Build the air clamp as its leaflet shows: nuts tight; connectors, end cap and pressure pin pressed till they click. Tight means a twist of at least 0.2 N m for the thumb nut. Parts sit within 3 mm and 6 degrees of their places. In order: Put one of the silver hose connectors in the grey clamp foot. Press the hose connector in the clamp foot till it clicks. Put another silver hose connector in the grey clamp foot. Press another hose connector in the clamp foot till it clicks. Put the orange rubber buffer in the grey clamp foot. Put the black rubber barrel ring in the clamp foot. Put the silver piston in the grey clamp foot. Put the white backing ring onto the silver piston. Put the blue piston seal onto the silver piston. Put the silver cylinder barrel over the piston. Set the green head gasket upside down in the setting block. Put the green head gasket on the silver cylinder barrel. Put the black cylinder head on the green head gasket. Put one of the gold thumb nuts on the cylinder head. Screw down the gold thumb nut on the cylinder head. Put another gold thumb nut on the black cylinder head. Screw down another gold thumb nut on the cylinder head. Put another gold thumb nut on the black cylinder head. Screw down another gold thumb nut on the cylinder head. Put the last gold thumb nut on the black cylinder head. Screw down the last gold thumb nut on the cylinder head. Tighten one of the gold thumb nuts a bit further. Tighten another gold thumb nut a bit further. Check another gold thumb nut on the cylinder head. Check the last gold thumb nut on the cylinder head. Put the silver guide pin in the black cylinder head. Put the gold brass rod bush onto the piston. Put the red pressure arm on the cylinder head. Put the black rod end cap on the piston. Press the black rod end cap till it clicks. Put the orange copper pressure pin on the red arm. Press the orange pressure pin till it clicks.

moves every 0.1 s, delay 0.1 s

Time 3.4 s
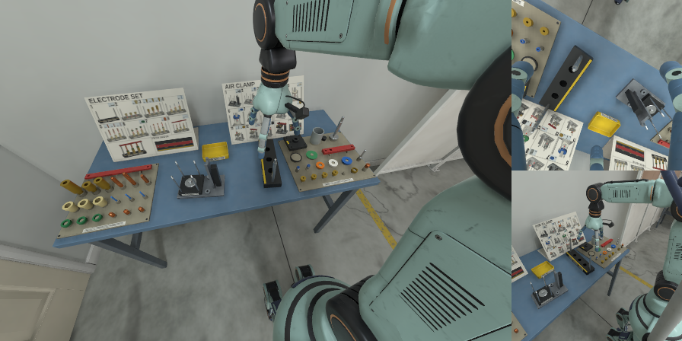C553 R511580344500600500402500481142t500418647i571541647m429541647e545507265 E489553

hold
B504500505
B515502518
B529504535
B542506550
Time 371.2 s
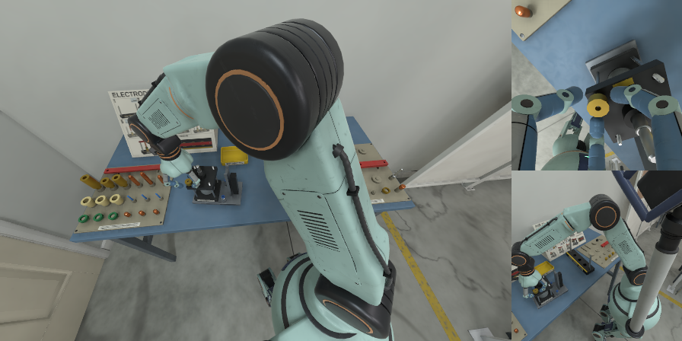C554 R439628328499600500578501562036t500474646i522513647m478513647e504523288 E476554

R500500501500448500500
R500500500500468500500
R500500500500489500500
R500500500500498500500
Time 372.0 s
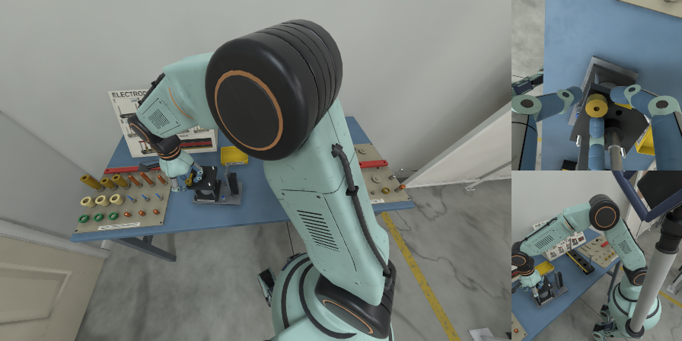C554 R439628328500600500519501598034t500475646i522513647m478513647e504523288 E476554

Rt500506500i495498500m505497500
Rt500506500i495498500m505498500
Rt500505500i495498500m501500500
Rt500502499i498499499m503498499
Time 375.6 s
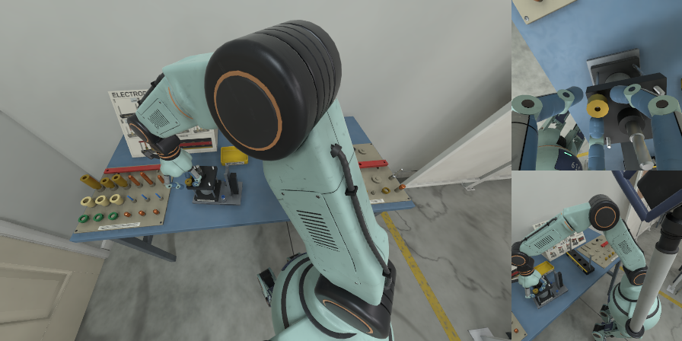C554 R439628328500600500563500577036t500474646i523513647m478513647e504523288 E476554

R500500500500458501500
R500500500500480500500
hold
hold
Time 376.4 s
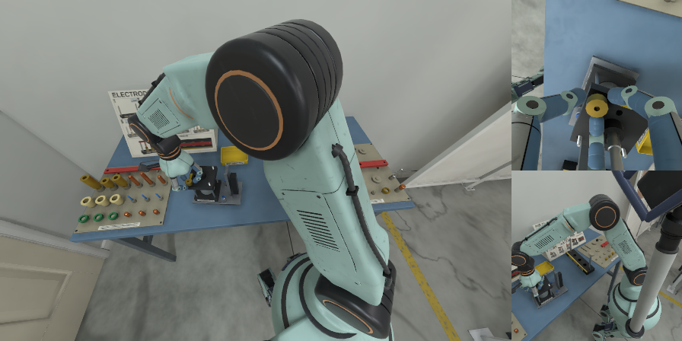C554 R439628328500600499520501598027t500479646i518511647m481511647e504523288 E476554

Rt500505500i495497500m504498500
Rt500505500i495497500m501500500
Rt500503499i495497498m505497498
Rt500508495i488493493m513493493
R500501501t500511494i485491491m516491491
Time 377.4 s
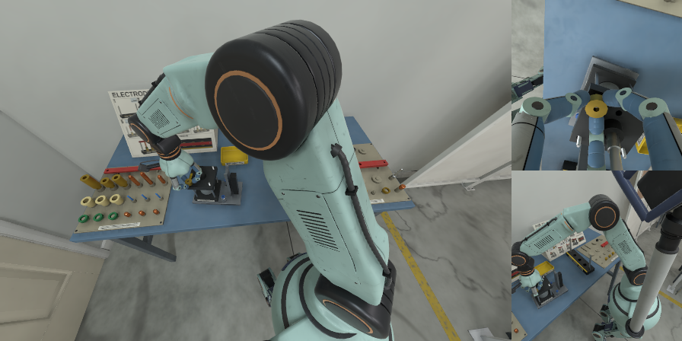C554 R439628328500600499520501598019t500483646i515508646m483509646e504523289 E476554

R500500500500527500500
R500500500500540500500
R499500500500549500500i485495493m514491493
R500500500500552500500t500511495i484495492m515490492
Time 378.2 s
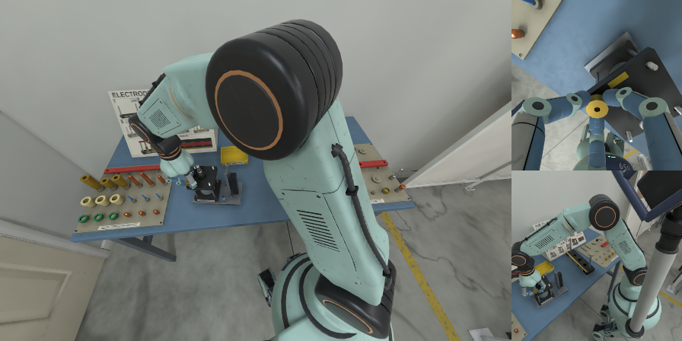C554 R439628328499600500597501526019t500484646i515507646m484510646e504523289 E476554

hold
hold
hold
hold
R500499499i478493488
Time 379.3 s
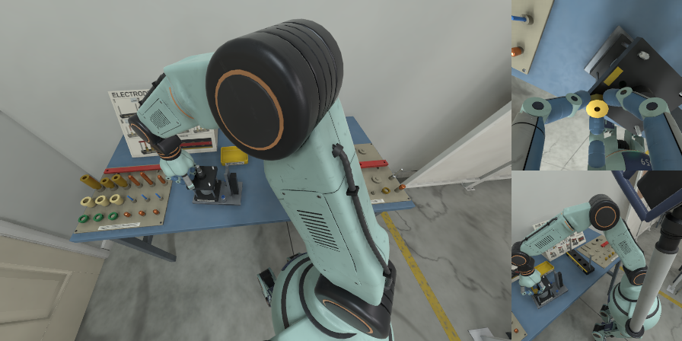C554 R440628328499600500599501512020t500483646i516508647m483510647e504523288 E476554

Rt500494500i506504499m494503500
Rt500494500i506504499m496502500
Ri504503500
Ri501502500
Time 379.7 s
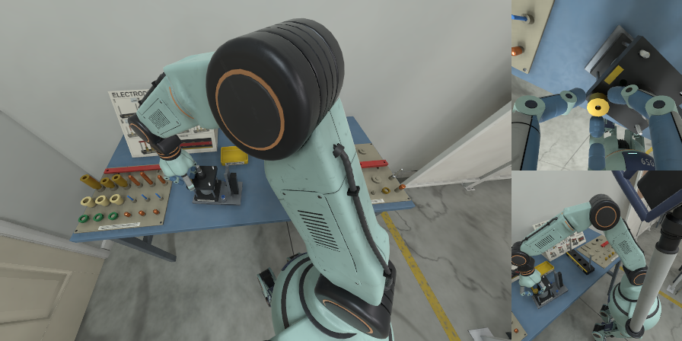C554 R439628328499600500599501512034t500476646i522512646m478513647e505523288 E476554

R500500500500488500500
R500500500500465500500t500499501
R500500500500450500500
R500500500500446500500
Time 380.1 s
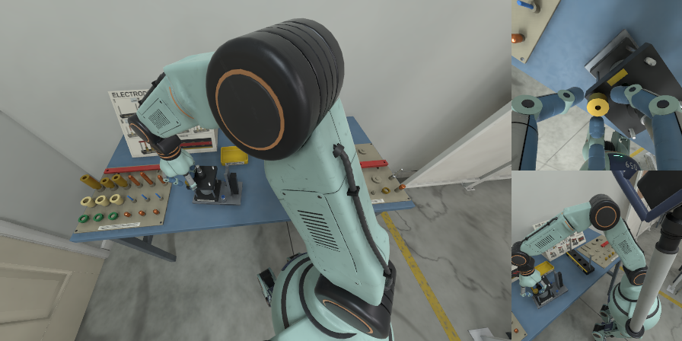C554 R439628328499600500593501536035t500475646i523513646m478513646e504523288 E476554

R500500500500445500500
R500500500500445500500
R500500500500458500500
R499500500500479500500
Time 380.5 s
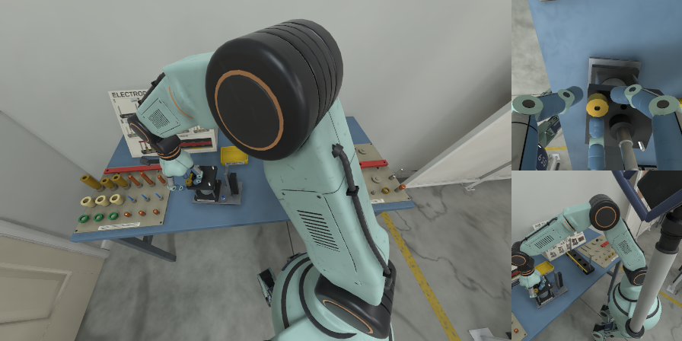C554 R439628328500600499537501593036t500474647i523513646m478513646e504523288 E476554

hold
R500500500
hold
hold
hold
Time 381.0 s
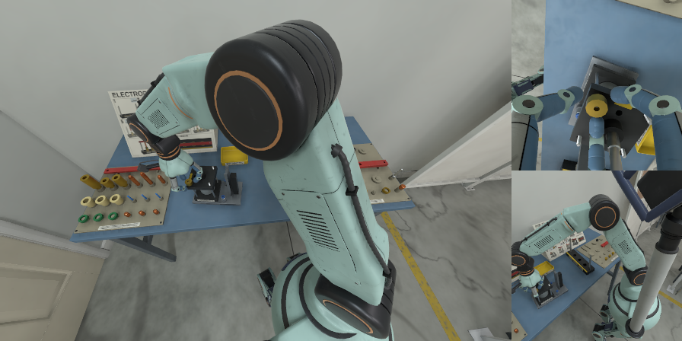C554 R439628328500600499519501598036t500474647i523513646m478513646e504523288 E476554

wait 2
Rt500506500i496498500m504498500
hold
Rt500506500i496498500m504498500
Rt500506500i496497500m504497500
Rt500506500m504497500
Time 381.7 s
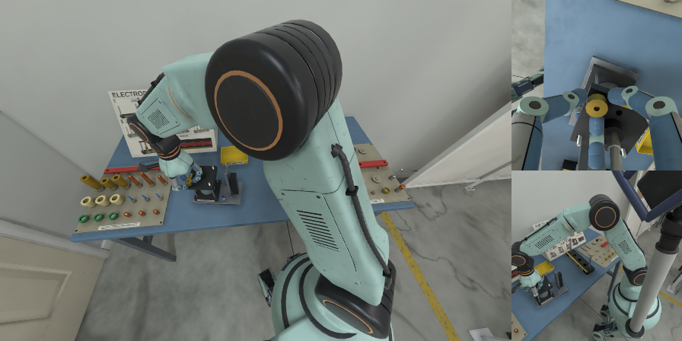C554 R439628328500600499519501598026t500481647i519511646m481511647e504523288 E476554

Rt500501500i496498500m500499500
R500501501t500500499i496498500m500500499
R500501501i498499500
R500500500500507500500t500511496i492495496m512493495
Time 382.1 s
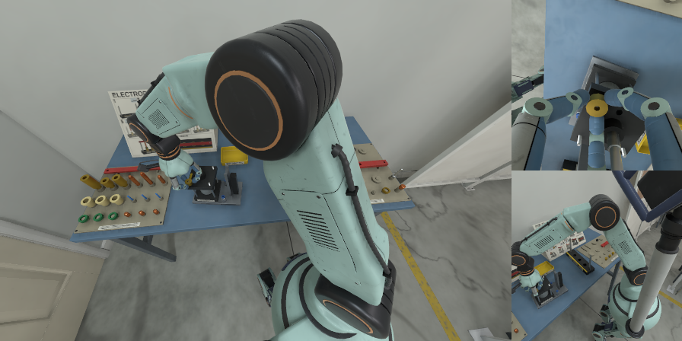C554 R439628328500600499519501598022t500481647i515509647m482511647e504523289 E476554

R500500500500520500500t500518492i484491490m520489490
R500500500500530500500t500518492i482490489m520488489
R500500500500535500500m518487489
R500500500500529500500i482492489m517485489
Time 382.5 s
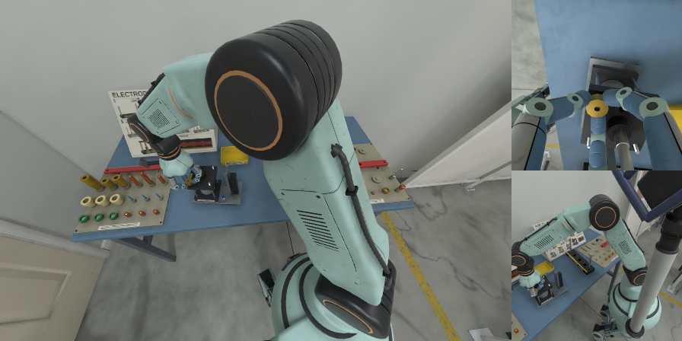C554 R439628328500600499550501586018t500484647i515507646m485512646e504523289 E476554

R500500500500513500500m517484489
R500500500500503500500i481493489
hold
Rt500518491i479492488m519482487
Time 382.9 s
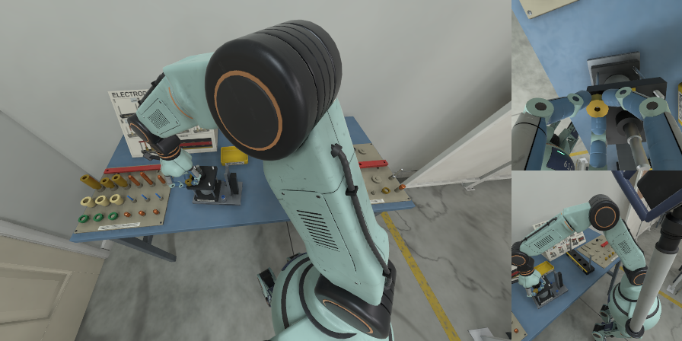C554 R439628328500600499566501575018t500484647i515507646m484512646e504523288 E476554

R500500500500512500500t500521489i475490485m523480484
R501500500500533500500t500522487i474489483m524480482
R501499499500546500500t500519490i477491486m521481485
R501499499500547500500t500517492i480493489m518482488
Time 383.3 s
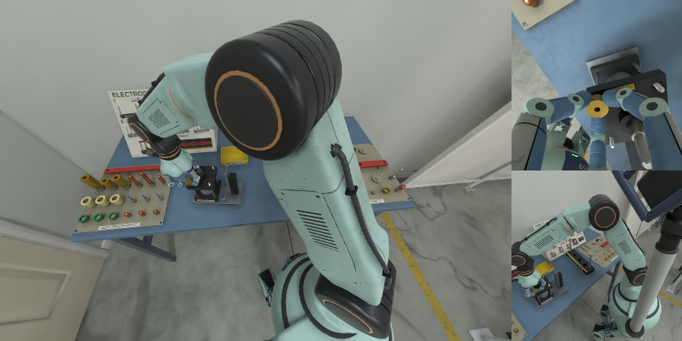C554 R439628328499600499586501550018t500485646i515508646m484511646e504523288 E476554

R500499499500534500500t500519491i478491487m520481486
R500499498500516499500t500521488i475490484m523480483
Rt500522487i474489483m524479482
hold
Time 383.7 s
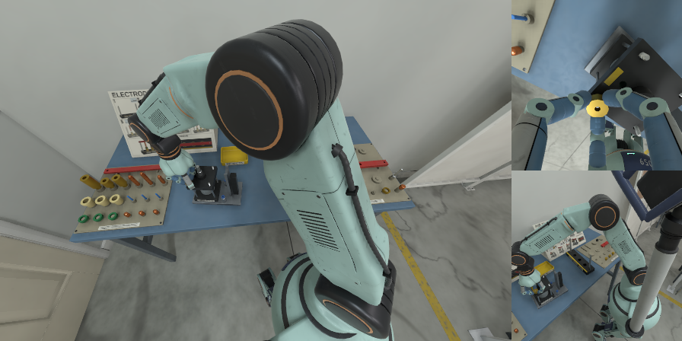C554 R439628328500600500599500512018t500485647i515507646m484511646e504523288 E476554

Rt500521488
Rt500511495i486495493m513489493
Rt500499500i499500500m501501500
Rt500498500i502501500m499504500
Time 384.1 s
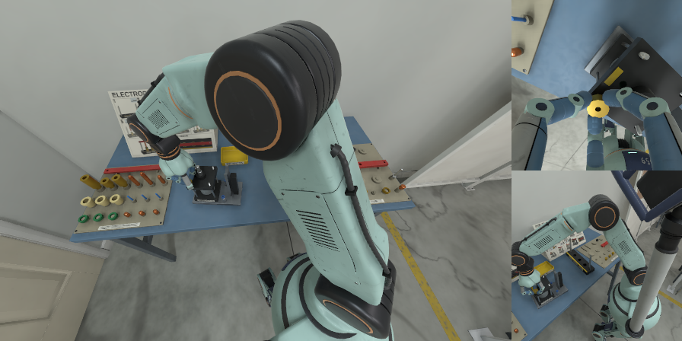C554 R439628328500600500599500512018t500485647i516508646m482508646e504523288 E476554

Rt500496500i502501500m497504500
Rt500491500i505504500m493505500
Rt500491499i505505499m495503500
Rt500494500i505504500m498501500
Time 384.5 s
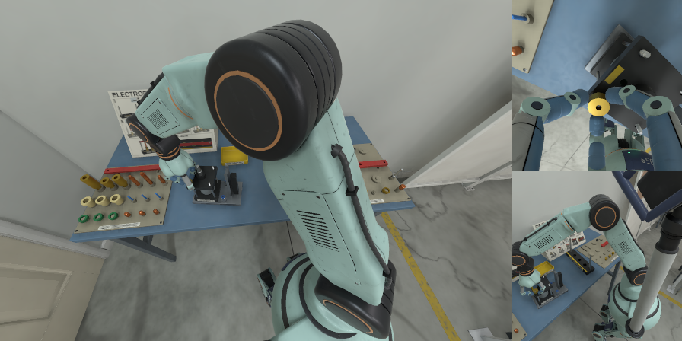C554 R439628328500600500599500512028t500479647i519510647m480512646e504523288 E476554

Rt500499500i501501500
R500500501500487501500
R500500501500465501500
R500500500500450500500
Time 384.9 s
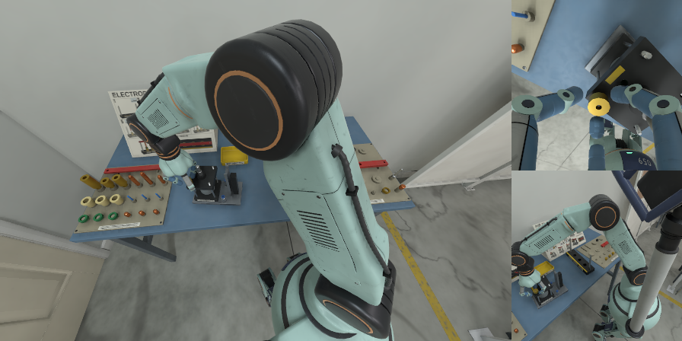C554 R439628328500600499598500520036t500474647i523513646m477513646e504523288 E476554

R500500500500446500500
R500500501500446500500
R501501501500445501500
R501501500500458501500
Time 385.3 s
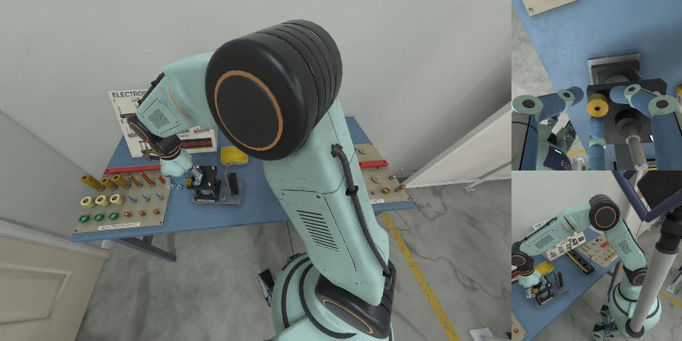C554 R439628328500600499555501583035t500475647i522513646m478513646e504523289 E476554

R501500500500479500500
R500500500
hold
hold
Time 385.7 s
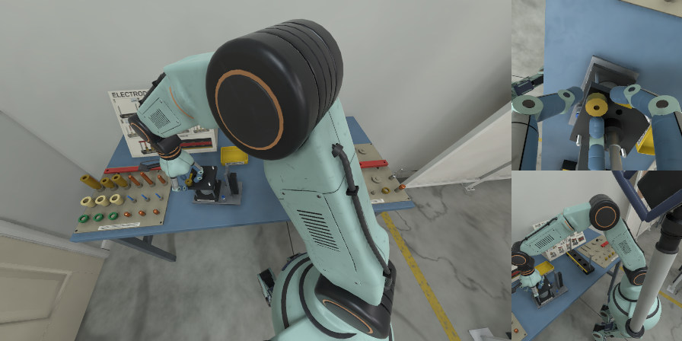C554 R440628328500600499519501598035t500475647i522513646m478513646e504523289 E476554

Rt500505500i496498500m504498500
hold
Rt500505500i496498500m504498500
Rt500505500i496498500m504497500
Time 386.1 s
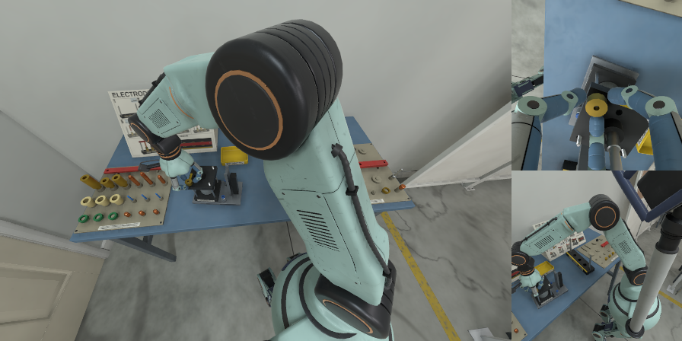C554 R440628328500600499520501598028t500479647i519511646m481511646e504523289 E476554

Rt500505500i496498500m504497500
Rt500501500i496498500m504497500
Rt500499500i496498500m500500499
Rt500506497i494497497m506496497
Rt500515493i485491491m516491491
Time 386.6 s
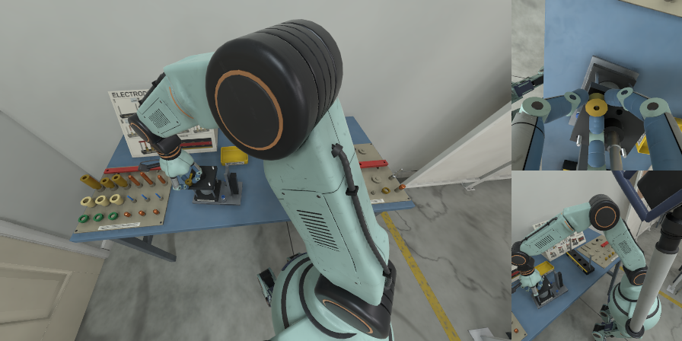C554 R440628328500600499520501598020t500482647i515509647m483509646e504523289 E476554

Rt500518492i482490489m520489489
Rt500516492m519489489
hold
R500499500500507500500i483490489
R500499500500521500500
R499499500500535500500
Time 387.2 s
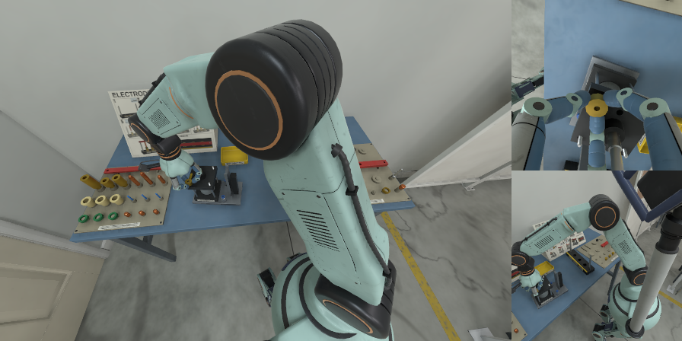C554 R440628328500600499528501596018t500483646i515508646m485510646e504523289 E476554

R499499500500545500500
R499499500500550500500
R499499500500553500500t500516492i481489488m519486488
R500500500500547500500t500518491i478488486m521485486
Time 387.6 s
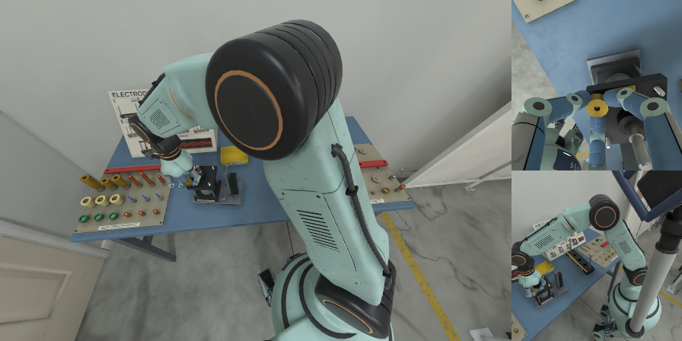C554 R439628328500600499577501564018t500484646i515508646m485510646e504523289 E476554

R500500500500536500500t500519490i476487484m523483484
R500499500500523499500t500518491i478488486m521484486
R500499500500510499500t500514493i482490489m517487489
hold
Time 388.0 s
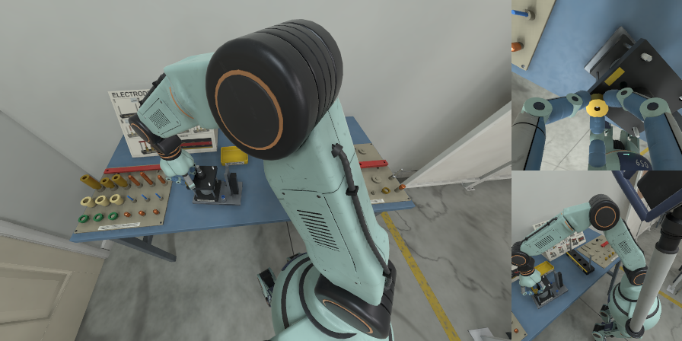C554 R440628328500600499599500513018t500484646i515509646m485510646e504523289 E476554

Rt500515492i481489488m518486488
Rt500518491i478488486m521485486
Rt500509496i488494494m511492494
Rt500499500i500500501m501500500
Rt500498500i502501500m498501500
Rt500496500i503502500m497502500
Rt500493499i506503499m494503499
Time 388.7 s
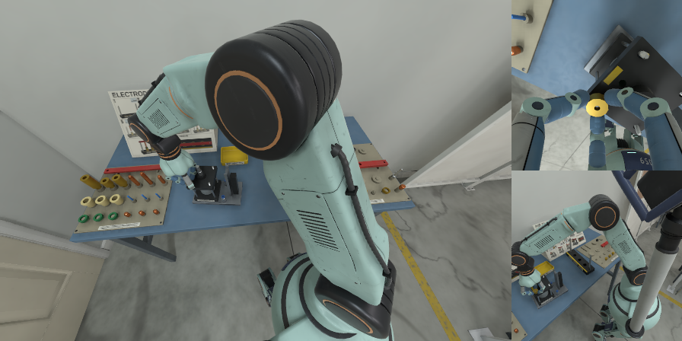C554 R440628328500600499599500513022t500482647i516509647m483511647e504523289 E476554

Rt500493500i506503500
Rt500496500i504502500m497501500
hold
R500500500500488500500
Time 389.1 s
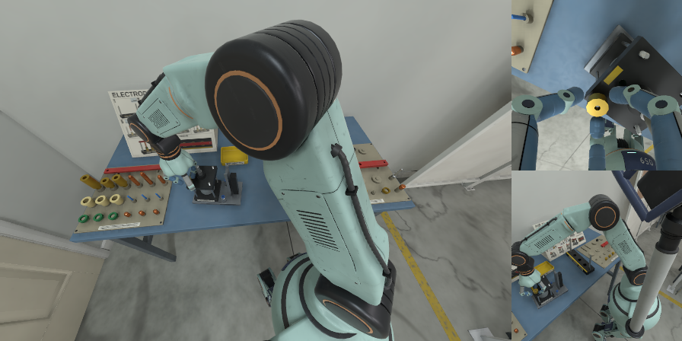C554 R440628328500600499599500513035t500475646i522512646m478513646e504523289 E476554

R500500500500466501500
R500500500500450501500
R500500500500445500500
R500500500500446500500
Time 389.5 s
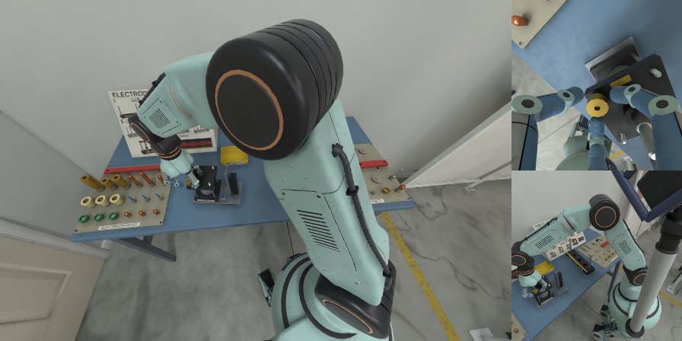C554 R440628328499600499584501554035t500475646i522513646m478513646e504523288 E476554

R500500500500445500500
R500500500500458500500
R500500500500480501500
hold
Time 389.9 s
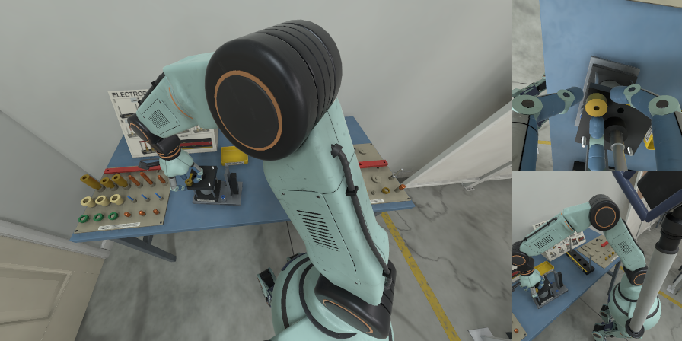C554 R440628328500600499524501597035t500475646i522513646m478513646e504523289 E476554

R500500500
R500500500500500500500
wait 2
Rt500504500i496498500m503498500
hold
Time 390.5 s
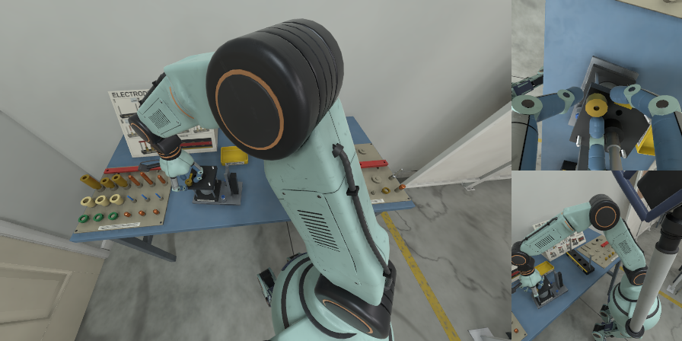C554 R440628328499600499519501598035t500475646i522513646m478513646e504523288 E476554

Rt500504500i496498500m503498500
Rt500504500i496498500m504498500
Rt500504500i496498500m503498500
Rt500504500i496498500m504498500
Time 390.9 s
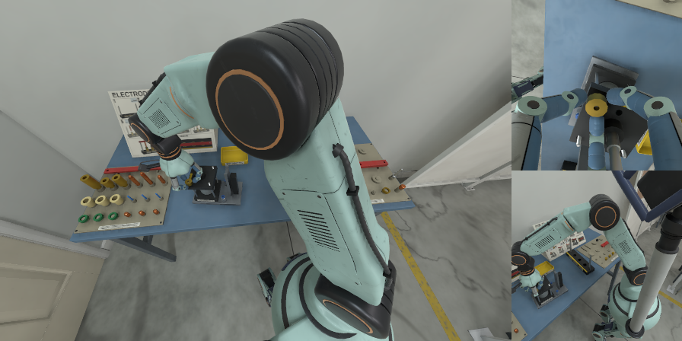C554 R440628328499600499519501598026t500480646i518510646m482511646e504523288 E476554

Rt500502500i496498500m499500500
Rt500503499i495497498m504497498
Rt500511495i486492492m515491492
Rt500515492i482489488m520489488
Rm519490490
Rm518490490
R500500500500507500500i483490490
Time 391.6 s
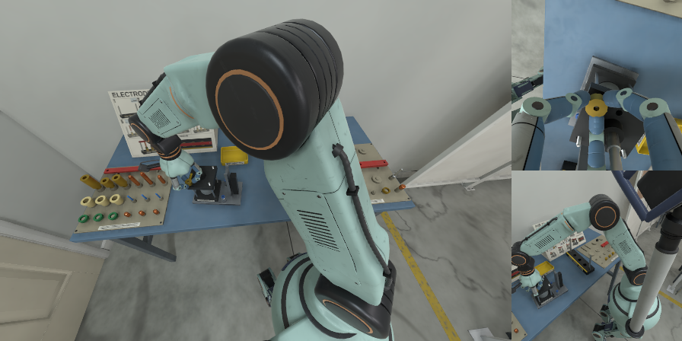C554 R440628328499600499519501598018t500483646i514508646m484509646e504523288 E476554

R500500500500521500500
R500499500500535499500
R499499500500545499500
R499500500500551500500
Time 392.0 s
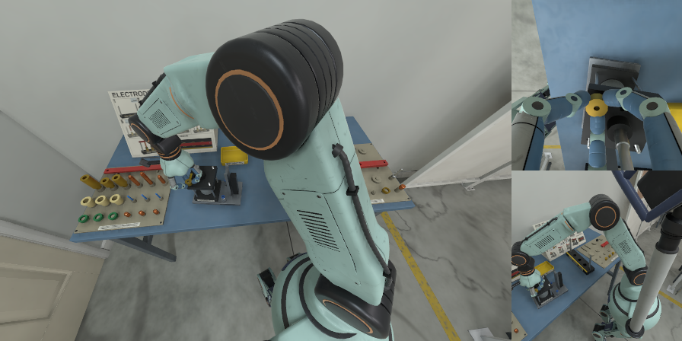C554 R440628328500600499547501588018t500483646i515507646m485510646e504523289 E476554

R500500500500553500500t500515492i479490487m519486488
R499500500500547500500t500517491i477489485m521485486
R499499500500536500500t500519490i474488483m523483484
R499499500500523500500
